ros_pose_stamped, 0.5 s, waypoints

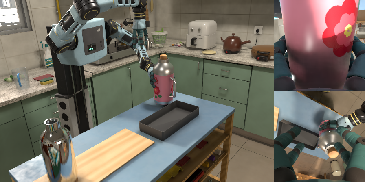R 402 26 369, -1 0 -100, -16 99 0, 67, tips 19 -43 131, 19 40 132, -19 40 132, -19 -40 132. L 502 99 144, 77 -58 -26, 60 80 0, 106, tips 19 61 131, 19 -61 132, -19 -64 131, -19 63 131. Base. Camera 968 -1138 627, -43 82 -38, 90 44 -5
right_pose: {position: {x: 0.4019, y: 0.0263, z: 0.3694}, orientation: {x: 0.080, y: -0.997, z: 0.000, w: 0.003}}
right_gripper: {position: 0.0666}
right_thumb: {thumb_x: 0.0186, thumb_y: -0.0426, thumb_z: 0.1313}
right_index: {index_x: 0.0186, index_y: 0.0402, index_z: 0.1318}
right_middle: {middle_x: -0.0186, middle_y: 0.0402, middle_z: 0.1318}
right_ring: {ring_x: -0.0186, ring_y: -0.0402, ring_z: 0.1318}
left_pose: {position: {x: 0.5020, y: 0.0990, z: 0.1442}, orientation: {x: 0.251, y: 0.754, z: -0.194, w: 0.575}}
left_gripper: {position: 0.1063}
left_thumb: {thumb_x: 0.0188, thumb_y: 0.0612, thumb_z: 0.1312}
left_index: {index_x: 0.0186, index_y: -0.0613, index_z: 0.1317}
left_middle: {middle_x: -0.0186, middle_y: -0.0642, middle_z: 0.1306}
left_ring: {ring_x: -0.0186, ring_y: 0.0630, ring_z: 0.1307}
base: {forward: 0.0000, left: 0.0000, turn_left: 0.000}

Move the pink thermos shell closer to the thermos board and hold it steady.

right_pose: {position: {x: 0.4416, y: 0.0340, z: 0.3342}, orientation: {x: 0.145, y: -0.989, z: 0.001, w: -0.002}}
right_gripper: {position: 0.0777}
right_thumb: {thumb_x: 0.0186, thumb_y: -0.0465, thumb_z: 0.1309}
right_index: {index_x: 0.0186, index_y: 0.0465, index_z: 0.1313}
right_middle: {middle_x: -0.0186, middle_y: 0.0465, middle_z: 0.1313}
right_ring: {ring_x: -0.0186, ring_y: -0.0465, ring_z: 0.1313}
left_pose: {position: {x: 0.4432, y: 0.0326, z: 0.1310}, orientation: {x: 0.305, y: 0.732, z: -0.238, w: 0.561}}
left_gripper: {position: 0.0914}
left_thumb: {thumb_x: 0.0186, thumb_y: 0.0332, thumb_z: 0.1344}
left_index: {index_x: 0.0186, index_y: -0.0200, index_z: 0.1336}
left_middle: {middle_x: -0.0186, middle_y: -0.0198, middle_z: 0.1336}
left_ring: {ring_x: -0.0186, ring_y: 0.0184, ring_z: 0.1327}
